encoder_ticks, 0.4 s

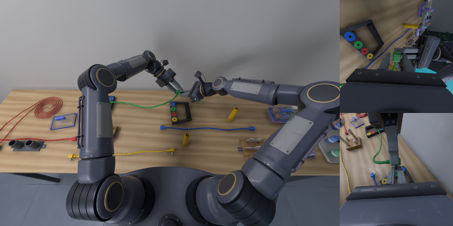R joints 34 52 45 99 -13 21 -65, 559 -64 189, 33 71 -62, 91 -42 0, 6. L joints -1 68 16 51 15 78 -17, 570 -37 206, -33 -71 -62, -26 -57 78, 34. Torso joints 583. Base. Camera 45 0 783, 55 1 -84, 1 -100 0
2432,2645,2561,3174,1895,2282,1309,6,2035,2819,2232,2632,2224,2937,1856,34,583,0,0,2048

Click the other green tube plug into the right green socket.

2433,2646,2561,3174,1895,2283,1309,0,2035,2819,2232,2634,2224,2935,1855,0,583,0,0,2048
